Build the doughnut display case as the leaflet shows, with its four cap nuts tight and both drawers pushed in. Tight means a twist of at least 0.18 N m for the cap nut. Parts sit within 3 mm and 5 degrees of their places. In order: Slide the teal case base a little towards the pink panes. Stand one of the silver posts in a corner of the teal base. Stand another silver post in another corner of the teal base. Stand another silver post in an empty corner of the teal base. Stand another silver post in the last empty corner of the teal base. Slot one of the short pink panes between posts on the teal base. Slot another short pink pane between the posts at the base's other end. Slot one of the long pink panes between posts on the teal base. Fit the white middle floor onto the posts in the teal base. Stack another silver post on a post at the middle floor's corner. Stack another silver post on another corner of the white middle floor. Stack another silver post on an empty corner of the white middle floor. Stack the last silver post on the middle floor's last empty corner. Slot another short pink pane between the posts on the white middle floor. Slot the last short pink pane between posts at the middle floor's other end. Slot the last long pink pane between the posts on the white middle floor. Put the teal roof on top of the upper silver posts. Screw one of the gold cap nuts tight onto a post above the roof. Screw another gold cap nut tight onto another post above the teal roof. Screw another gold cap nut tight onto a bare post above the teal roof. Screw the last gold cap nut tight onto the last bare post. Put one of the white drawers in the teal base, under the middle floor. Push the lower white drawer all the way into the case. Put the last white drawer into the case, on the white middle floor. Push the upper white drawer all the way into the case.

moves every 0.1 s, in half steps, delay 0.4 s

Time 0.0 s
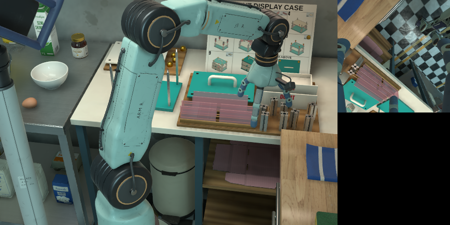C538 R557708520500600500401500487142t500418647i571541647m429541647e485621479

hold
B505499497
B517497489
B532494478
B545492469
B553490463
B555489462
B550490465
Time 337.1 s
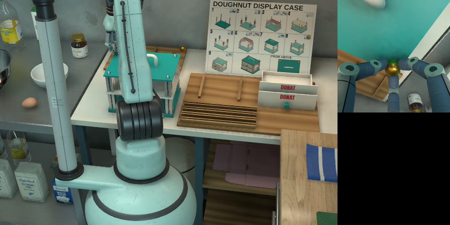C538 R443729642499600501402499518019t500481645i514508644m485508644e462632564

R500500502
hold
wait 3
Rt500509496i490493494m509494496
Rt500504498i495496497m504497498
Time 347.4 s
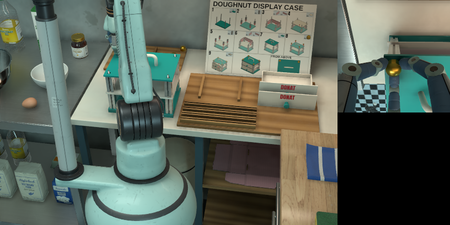C538 R443729641499600501576501435020t500481646i516509645m486509646e462632563

Rt500499500i501501500m499501500
Rt500497500i503502500m497502500
Rt500497500i503502500
hold
Ri501500500
Ri499500500
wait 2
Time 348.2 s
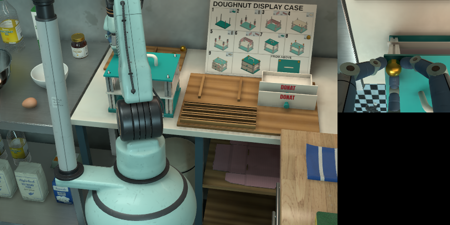C538 R443729641499600501576501435027t500477647i519511646m483511646e462632563

Rm499501500
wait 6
R500500500500494500500
R500500500500472500500
R500500500500450500500
R500500502500440500500t500499500i501500500m498500500
R500500502500438500500
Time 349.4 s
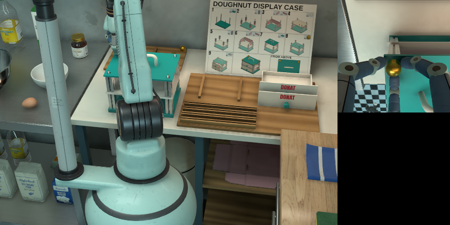C538 R443729641499600501577501436028t500477646i519511645m482512646e462632563

R500500502502438500500
R500500500502438500500i501500501
R500500500500438498500
R498500500500438498500
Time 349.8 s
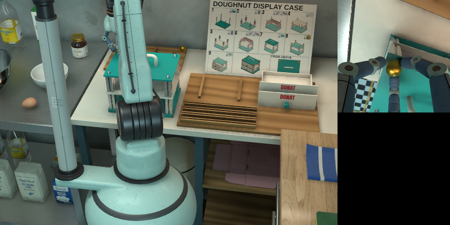C538 R443729642499600501596501472029t500476646i519511646m481512646e462632564

R498500500500438500500
R500500500500438500500i500501500m499501501
R502500500500440500500
R502500500500438500500i501501500
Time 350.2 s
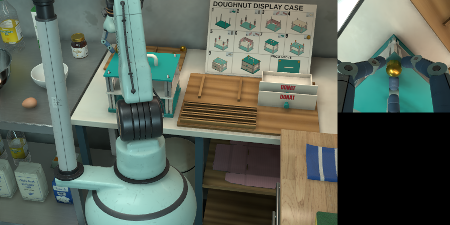C538 R443729642500600501598500519030t500476646i520511646m480512646e462632564

R500500502500440500500
R500502502502438500500
R500502500502438500500
R500502500500438500500
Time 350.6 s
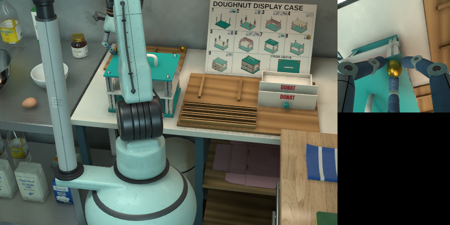C538 R443729642499600501579500561031t500476646i520512646m480512646e462632564

R500502500500438500500m499501500
R500502502500438500500
R500500500500438500500
R500500500500440500500t500499500
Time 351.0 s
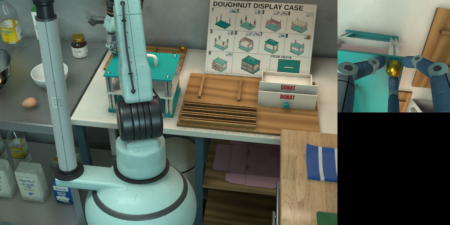C538 R443729642499600501543500590031t500476646i521512647m479511646e462632564

R500500500502438500500
R500500502502438498500
R500502500500440498500
R500502500500438500500
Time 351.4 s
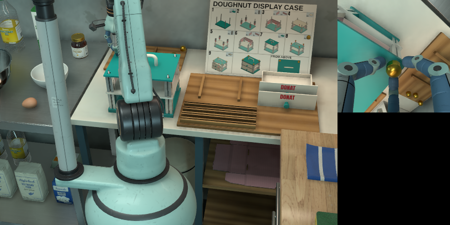C538 R443729642499600501499499600032t500476646i521512647m479512646e462632564

R500500500500438500500
R502500500500438500500
R500500500500444500500
R500500502500466500500
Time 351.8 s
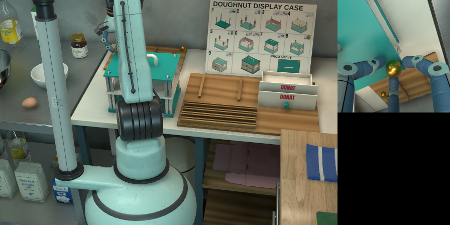C538 R443729642499600501454499589032t500476646i521512647m479512646e462632564

hold
hold
hold
hold
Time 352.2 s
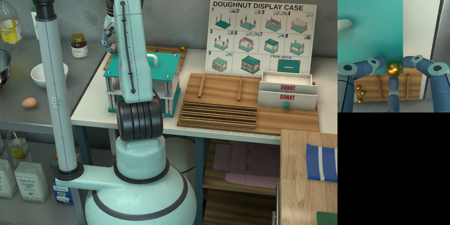C538 R443729642499600500424499565033t500476646i521512647m479512646e462632564

hold
R500500498t500500501
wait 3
Rt500506500i496497500m504498500
hold
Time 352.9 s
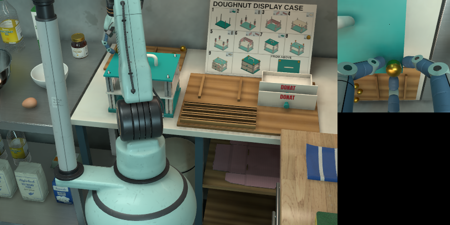C538 R443729642499600500424499565032t500476647i521512647m479512646e462632564

Rt500506499i496497500m504498500
Rt500506500i496498500m504498500
Rt500501500i495498500m501499500
Rt500502499i497499499m502499499
Rt500505497i493496496m506496497
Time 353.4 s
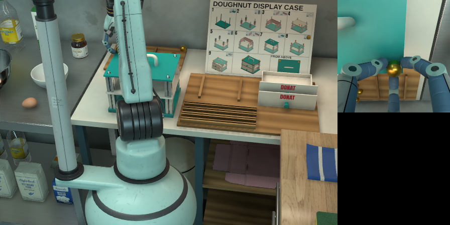C538 R443729642499600500424499565024t500481647i518510647m482511646e462632564

Rt500509496i490494494m511494495
Rt500509496i489494494m511494495
hold
Rm510494495
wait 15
R500500500502508500500
R500500500500536500500
R500500500500564500500
R500500500500576500500
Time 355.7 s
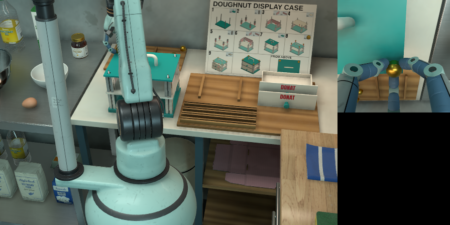C538 R443729642499600500424499565020t500483646i515509646m483510646e462632564

R498500500500576502500
R498500500500578502500
R500500500500578500500
R500500500498578500500
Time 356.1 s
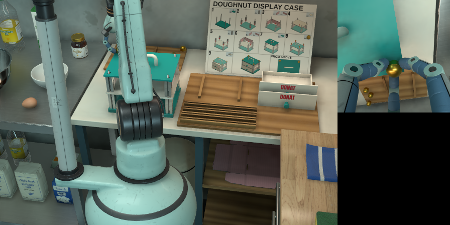C538 R443729642499600501449499586020t500483646i516509646m484510646e462632564

R500500500498578502500
R500500500500580502500
R500500500500578500500
R500500500500578500500
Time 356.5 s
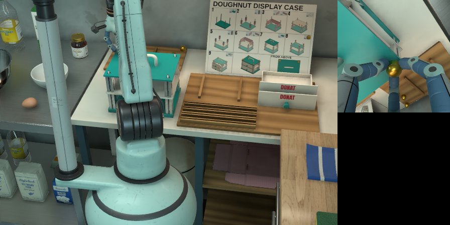C538 R443729642499600501504499600020t500483646i516509646m484510646e462632564

R500500500500578500500
R500500500500578500500
R500500500500578500500
R500500500500578502500
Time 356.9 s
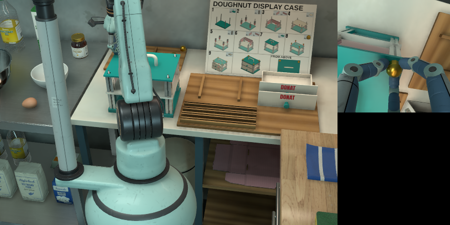C538 R443729642499600501559500581020t500483646i516509646m484510646e462632564

R500500500500580502500
R500500500500578500500
R500500500498570500500
R500500500500542500500i489496494m509493495
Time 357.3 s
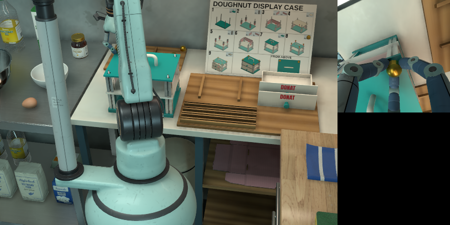C538 R443729642499600501594500535020t500483646i516509646m484510646e462632564

R500500500500514500500
R500500500500502500500
hold
Rt500506497i492497496m506495497
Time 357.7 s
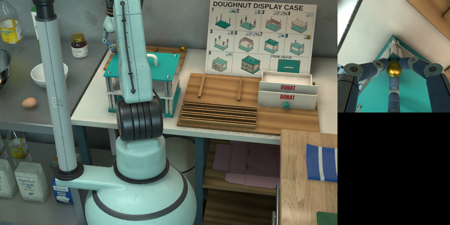C538 R443729642499600501598501482020t500483646i516508646m484510646e462632564

Rt500502499i498499499m502499499
Rt500499500i501501500m499501500
Rt500497500i503502500m497502500
Rt500496500i504502500m496502500
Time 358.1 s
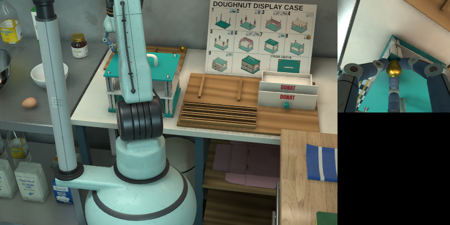C538 R443729642499600501598501480022t500482647i517510646m483511646e462632564

hold
Rt500498500i501500500
hold
hold
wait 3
